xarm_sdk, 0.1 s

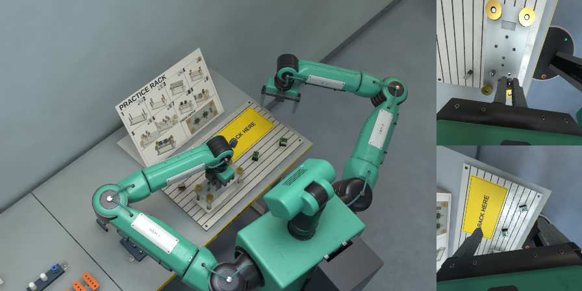R 513 -328 193, 0 1 -100, -76 -65 -1, 110. L 405 29 122, -1 1 -100, -98 -17 1, 11. Base. Camera -268 593 1616, 44 -36 -82, -59 -81 4
right.set_servo_cartesian([513.1, -328.2, 192.9, -179.6, 0.1, -49.8])
right.set_gripper_position(850)
left.set_servo_cartesian([404.6, 29.5, 121.7, 179.6, 0.4, -80.0])
left.set_gripper_position(82)
base.move(0.0, 0.0, 0.0)

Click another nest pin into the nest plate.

right.set_servo_cartesian([513.1, -326.5, 193.4, -179.6, 0.0, -49.8])
left.set_servo_cartesian([404.7, 28.7, 112.9, 179.6, 0.0, -79.9])
left.set_gripper_position(0)
base.move(-0.2, -0.2, 0.0)
